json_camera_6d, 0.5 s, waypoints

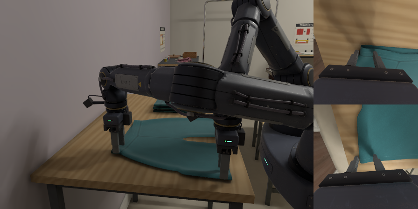R 177 171 638, 1 96 29, 17 -29 94, 44. L -123 132 774, 1 95 30, 17 -30 94, 44. Base. Camera 381, -2 -96 -30
{"right": {"position": [0.177, 0.171, 0.638], "rotation": [-0.985, -0.039, 0.170, 0.174, -0.291, 0.941], "gripper": 0.044}, "left": {"position": [-0.123, 0.132, 0.774], "rotation": [-0.986, -0.036, 0.163, 0.166, -0.299, 0.940], "gripper": 0.044}, "base": [0.000, 0.000, 0.000]}

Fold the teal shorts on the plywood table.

{"right": {"position": [0.177, 0.182, 0.640], "rotation": [-0.985, -0.039, 0.170, 0.174, -0.290, 0.941], "gripper": 0.044}, "left": {"position": [-0.124, 0.143, 0.776], "rotation": [-0.986, -0.036, 0.163, 0.166, -0.299, 0.940], "gripper": 0.044}, "base": [0.000, 0.000, 0.000]}
